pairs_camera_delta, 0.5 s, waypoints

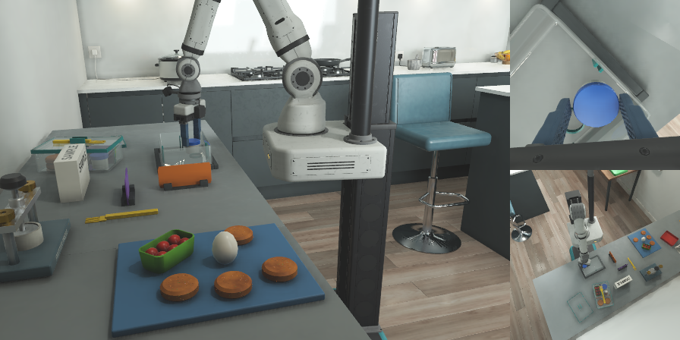R -202 -97 1365, -1 92 39, 43 -34 84, 55. Base. Camera 383, -2 -95 -32

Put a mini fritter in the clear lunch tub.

position x=-1 y=-15 z=-6 | base forward=+0 left=+0 turn_left=+0.0
